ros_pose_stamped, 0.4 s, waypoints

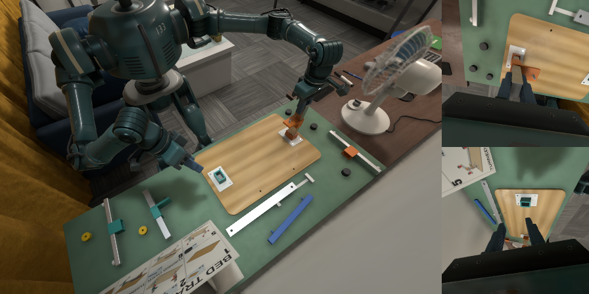R 525 -62 200, 25 43 -87, -94 -9 -32, 42. L 531 363 176, -1 0 -100, 0 -100 0, 18. Base. Camera 808 -127 697, -48 27 -83, 54 84 -4
right_pose: {position: {x: 0.5254, y: -0.0622, z: 0.1998}, orientation: {x: -0.736, y: 0.626, z: 0.045, w: 0.254}}
right_gripper: {position: 0.0424}
left_pose: {position: {x: 0.5312, y: 0.3635, z: 0.1756}, orientation: {x: 1.000, y: 0.002, z: -0.004, w: 0.001}}
left_gripper: {position: 0.0175}
base: {forward: 0.0000, left: 0.0000, turn_left: 0.000}

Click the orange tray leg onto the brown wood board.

right_pose: {position: {x: 0.5263, y: -0.0691, z: 0.1956}, orientation: {x: -0.757, y: 0.601, z: 0.026, w: 0.255}}
left_pose: {position: {x: 0.5305, y: 0.3637, z: 0.1776}, orientation: {x: 1.000, y: -0.002, z: -0.004, w: 0.001}}
left_gripper: {position: 0.0425}
